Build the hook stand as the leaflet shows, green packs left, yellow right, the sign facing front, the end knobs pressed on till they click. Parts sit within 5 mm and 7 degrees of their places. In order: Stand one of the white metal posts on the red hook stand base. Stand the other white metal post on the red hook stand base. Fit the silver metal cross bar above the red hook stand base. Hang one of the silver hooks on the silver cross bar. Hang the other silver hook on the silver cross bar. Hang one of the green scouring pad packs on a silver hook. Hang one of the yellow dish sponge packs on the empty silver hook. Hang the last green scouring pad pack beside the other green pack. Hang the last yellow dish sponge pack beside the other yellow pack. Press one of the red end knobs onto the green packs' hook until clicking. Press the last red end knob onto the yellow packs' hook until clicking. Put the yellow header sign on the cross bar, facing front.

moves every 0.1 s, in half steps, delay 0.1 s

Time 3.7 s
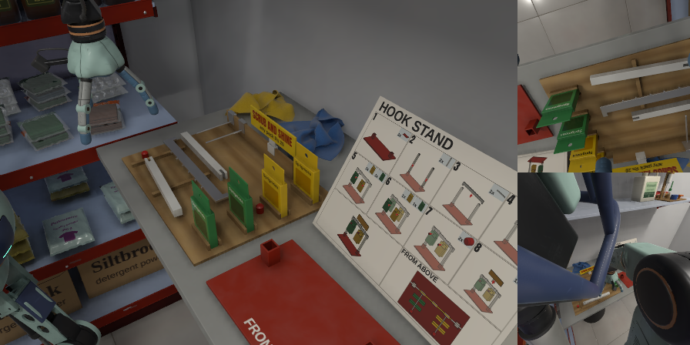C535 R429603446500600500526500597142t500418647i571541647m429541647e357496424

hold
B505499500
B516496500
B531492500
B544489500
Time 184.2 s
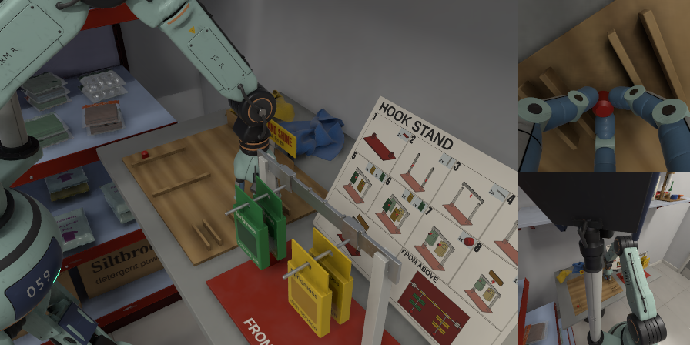C535 R496663449500600500413500549013t500487647i512507648m488510647e445533427

hold
hold
hold
hold
R500498500
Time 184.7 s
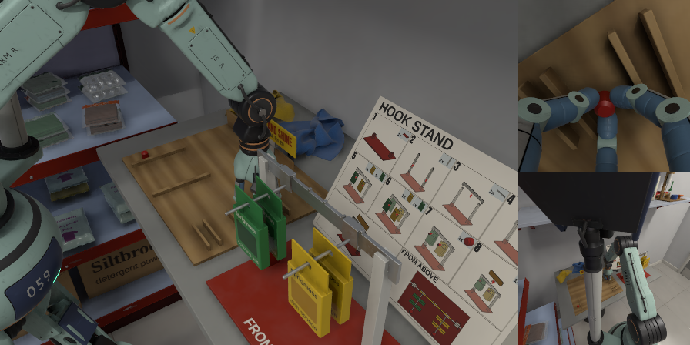C535 R496663449500600500413500549013t500487647i513507647m489510647e445533427

R500494500
R500492500
R500488500
R500486500
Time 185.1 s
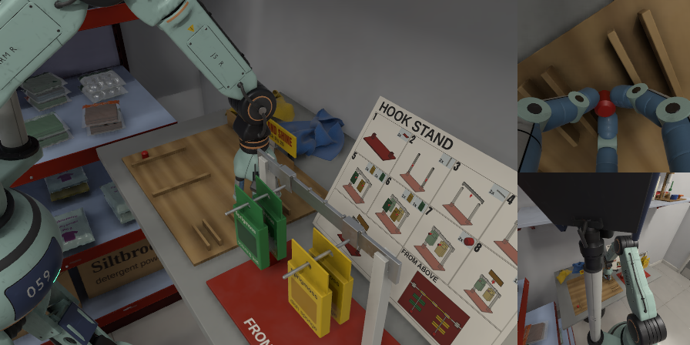C535 R496662449500600500413500549013t500487647i514507647m489511647e445532427

R500484498
R500482498
R502480500
R502482500
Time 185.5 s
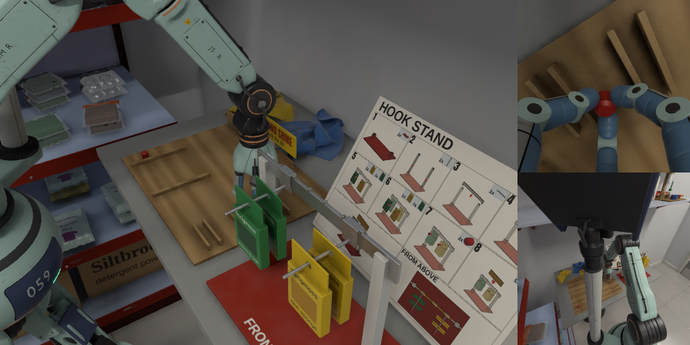C535 R496658449500600500413500549013t500487647i514507647m489511647e443531427

R500488500
hold
hold
hold
R496482498
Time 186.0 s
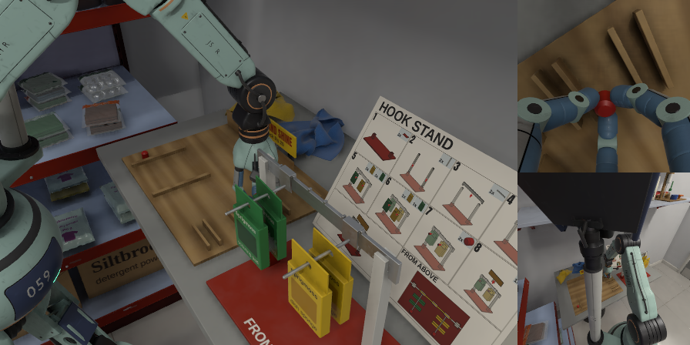C535 R496656449500600500413500549013t500487647i514507647m489511647e442529426

R488464495502502500500
R477456490506514504500
R469460486511524507500
R467466484515530507500
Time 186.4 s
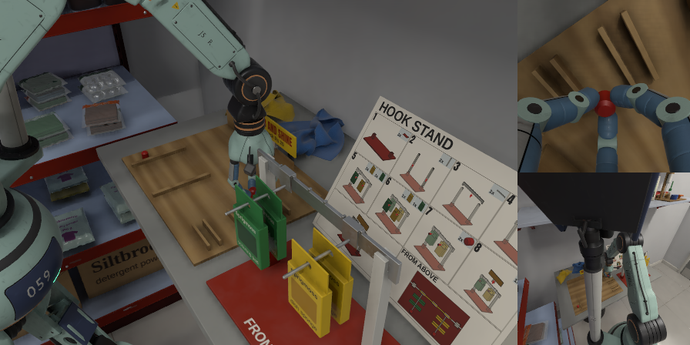C535 R493650448499600502415499553013t500487647i514507647m489511647e438524424

R465474482515534509500
R463476481515534509500
R465476480515534509500
R467476480515534509500
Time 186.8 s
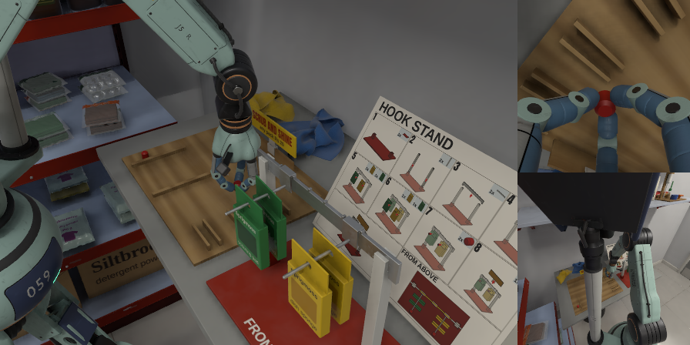C535 R486644444496599513431488571013t500487647i514507647m489511647e432517418

R469478480515532511500
R468478478515532511500
R468480474515532511500
R468482472515532513500
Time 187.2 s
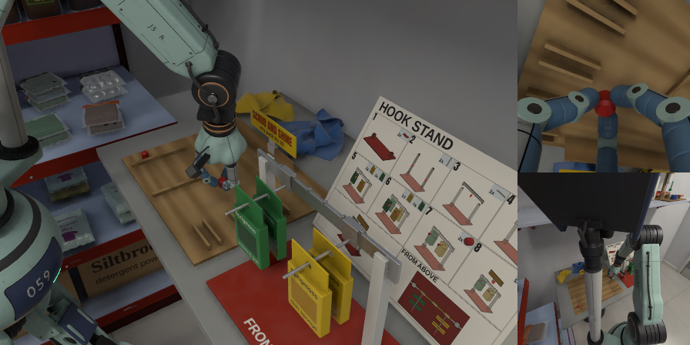C535 R479639440494597525452475584013t500487647i514507647m489511647e427512412

R470484472515532513500
R474482470515532513500
R474482468517532515500
R476484466519528515500
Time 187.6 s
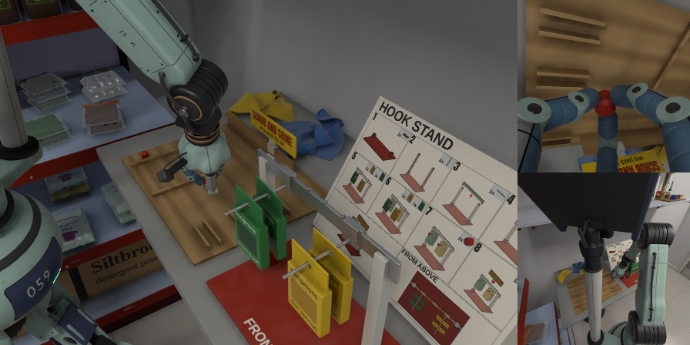C535 R472634434493592538476462589013t500487647i514507647m489511647e422509406

R479484463519528513500
R481484459521528513500
R483484457521528513500
R485484457523528512500
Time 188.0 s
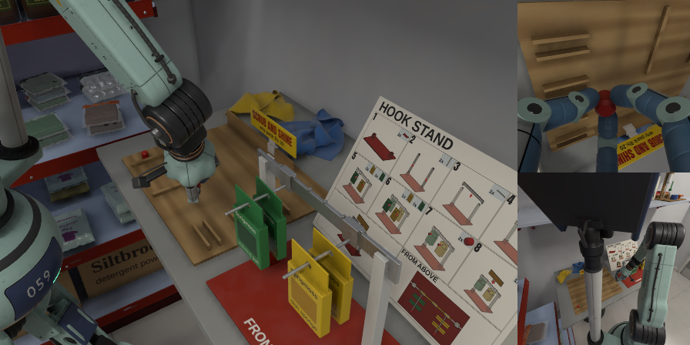C535 R467631427494585552500448585013t500487647i514507647m489511647e419508400

R487484459523526512500
R489486459525526510500
R491486459525528508500
R491488461523528508500
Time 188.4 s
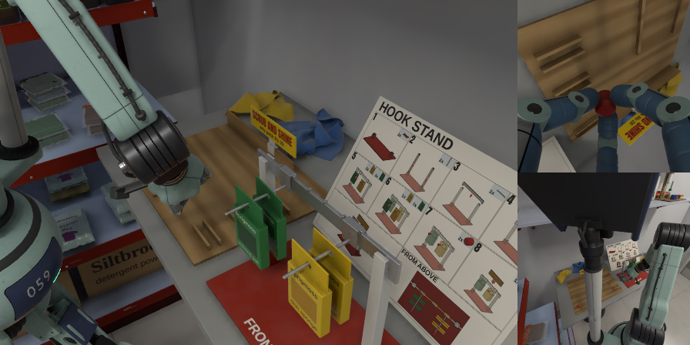C535 R465627418500574567521434572013t500487647i514507647m490511647e419508392

R491488463525528508500
R491488463525528508500
R493488462525528506500
R495490462525528506500
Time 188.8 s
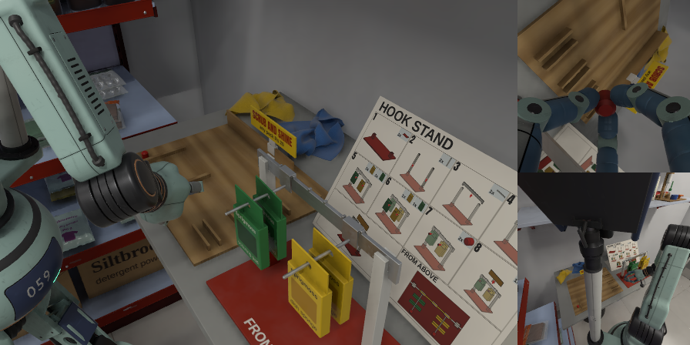C535 R463624410512561578539425553013t500487647i514507647m490511647e418510385

R499490462525528506500
R501490462522528504500
R501490462522528504500
R502490466524528504500
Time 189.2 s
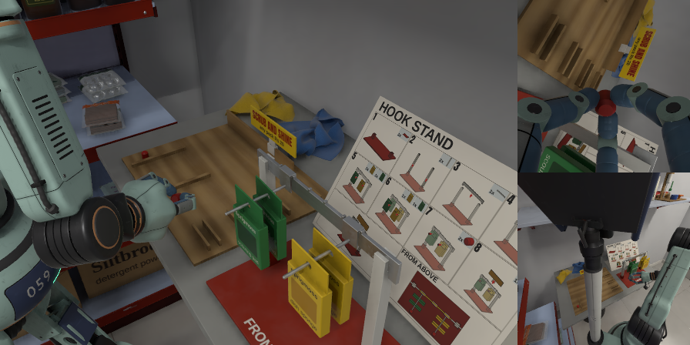C535 R463621401527547584551419529013t500487647i514507647m490510647e418513376

R504492466524528504500
R504494468524528504500
R504494470524528504500
R506494472524528504500
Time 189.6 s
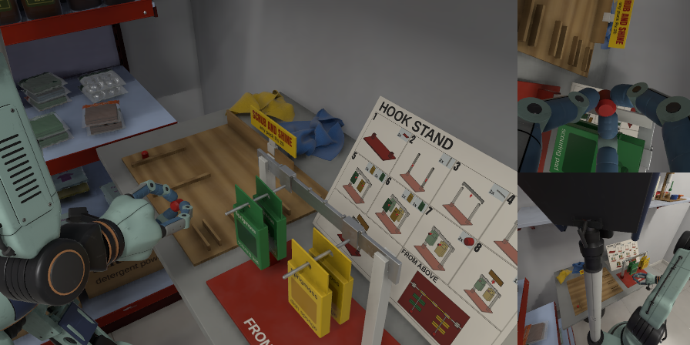C535 R465618393545532583558419500013t500487647i515507647m490510647e418518366

R508492471525530506500
R510494473525528506500
R510494473526528504500
R512494475528526504500
